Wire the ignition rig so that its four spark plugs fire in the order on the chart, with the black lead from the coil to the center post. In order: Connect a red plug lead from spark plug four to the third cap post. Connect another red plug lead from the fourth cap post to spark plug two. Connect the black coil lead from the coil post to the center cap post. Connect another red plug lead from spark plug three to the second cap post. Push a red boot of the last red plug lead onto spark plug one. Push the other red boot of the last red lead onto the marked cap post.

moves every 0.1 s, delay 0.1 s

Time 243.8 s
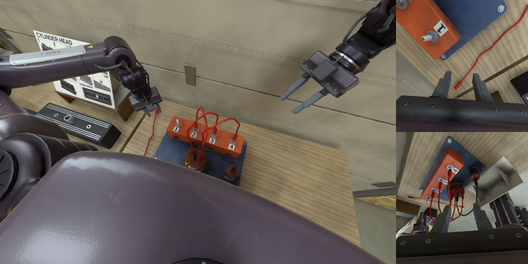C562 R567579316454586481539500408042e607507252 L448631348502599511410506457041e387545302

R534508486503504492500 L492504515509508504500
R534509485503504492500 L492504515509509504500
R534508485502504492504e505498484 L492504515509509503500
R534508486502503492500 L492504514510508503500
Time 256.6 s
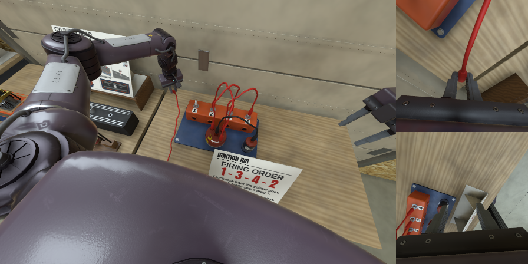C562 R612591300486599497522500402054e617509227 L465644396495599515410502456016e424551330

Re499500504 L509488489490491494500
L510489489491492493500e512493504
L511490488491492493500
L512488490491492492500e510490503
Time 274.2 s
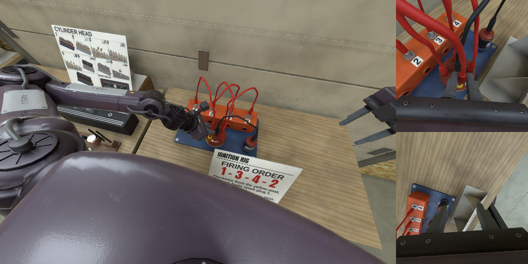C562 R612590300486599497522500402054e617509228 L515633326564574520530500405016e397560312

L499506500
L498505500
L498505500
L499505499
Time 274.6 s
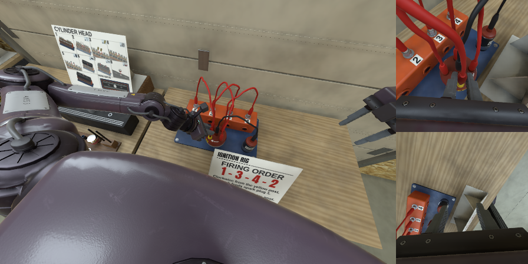C562 R612590300486599497522500402054e617509228 L514636327564574520530500405016e397561312

L500505499
L499505499
L499506499
L499506499
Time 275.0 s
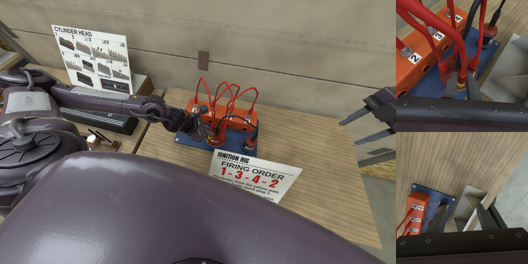C562 R612590300486599497522500402054e617509228 L514638327564574520530500405016e397562312

L499506499
L499506499
L500506499
L499507499
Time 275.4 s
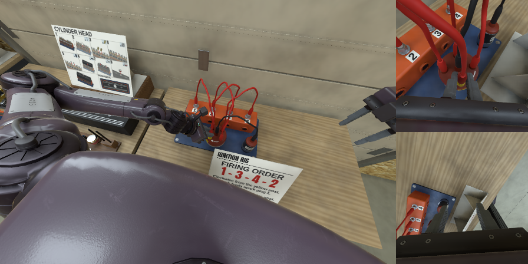C562 R612590300486599497522500402054e617509228 L515641327564574520530500405016e398563312

L499508500
L499508500
L499507499
L499508499
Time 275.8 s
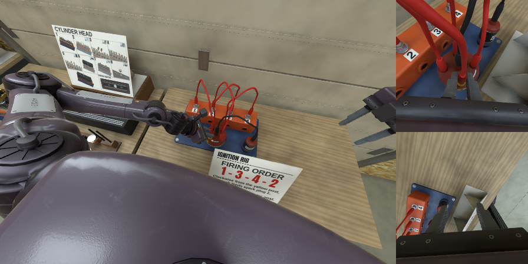C562 R612590300486599497522500402054e618509228 L515643327565574520530500405016e398564312

L500509499
L500510499
L500509499
L499508499
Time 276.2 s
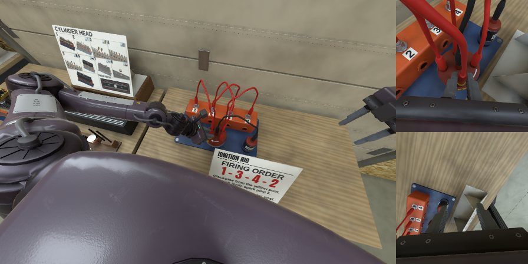C562 R612590300486599497522500402054e618509228 L515644327564574520530500405016e399565313

hold
hold
hold
L500505500
L500503500
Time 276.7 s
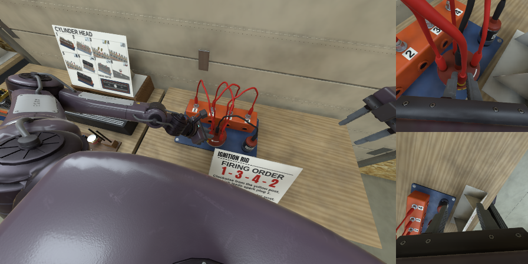C562 R612590300486599497522500402054e618509229 L515644327565574521530500405016e399565313

L500501499
L500498499
L500497499
L500496499
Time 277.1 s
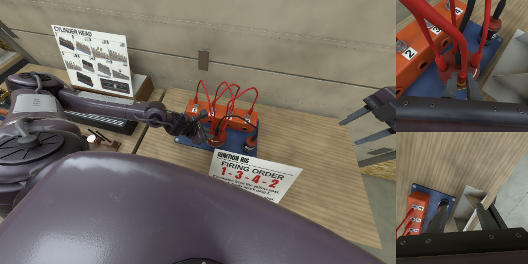C562 R612590300486599497522500402054e617509228 L515644327564574520530500405016e399565312

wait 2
L500498499
L500499500501500499514
L500500500
hold
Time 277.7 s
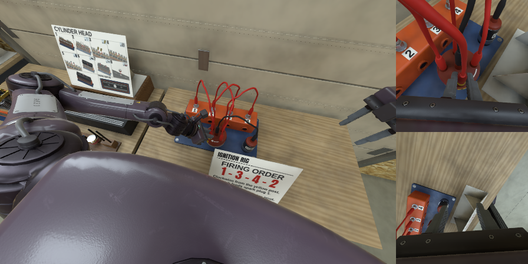C562 R612590300486599497522500402054e618509227 L515644327564574520530500405016e399565312

hold
hold
hold
L498500498
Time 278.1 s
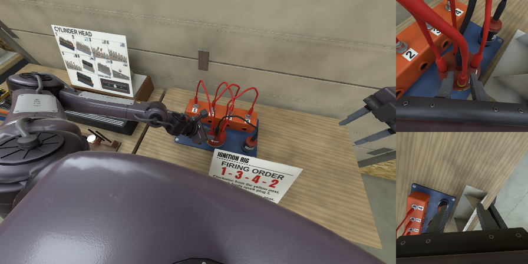C562 R612590300486599497522500402054e617509228 L515644327564574521530500405030e399565312

hold
hold
hold
hold
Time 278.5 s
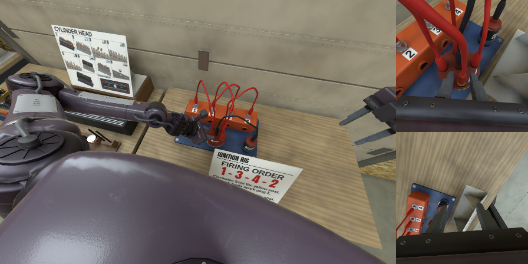C562 R612590300486599497522500402054e617509228 L515644327564574521530500405030e399565312

L497497498
L493492497500500500505
L487485495
L483481494
L480480493
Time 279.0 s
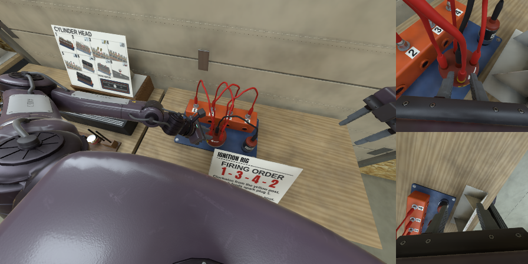C562 R612590300486599497522500402054e617509227 L512641326564574521530500405035e395562310

L477482493499500500507
L475486495499501501500
L473490497500501501508
L471492497
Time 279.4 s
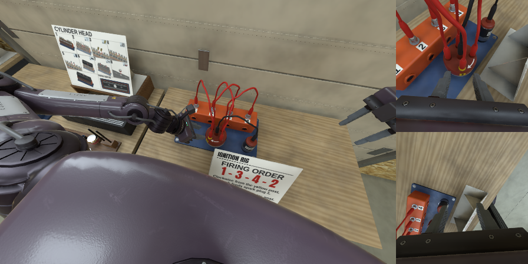C562 R612590300486599497522500402054e618509228 L502633324563575520530500405042e387555301

L469494496500501501508
L469494497
L470494498499501501508
L470495500
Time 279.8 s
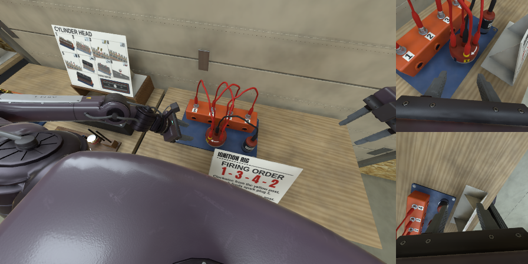C562 R612590300486599497522500402054e618509228 L489630323563575519529500404058e379547287

L471494501500500501507
L471495504500501502500
L471497507499501502506
L472497510499501501500
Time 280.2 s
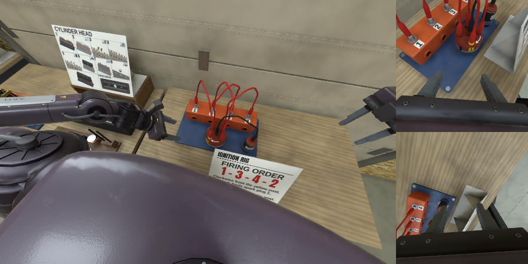C562 R612590300486599497522500402054e618509228 L476628324561577518528500404073e376540275

L472496511500502501507e498497486
L472496511
L474497511500501501500
L481498507
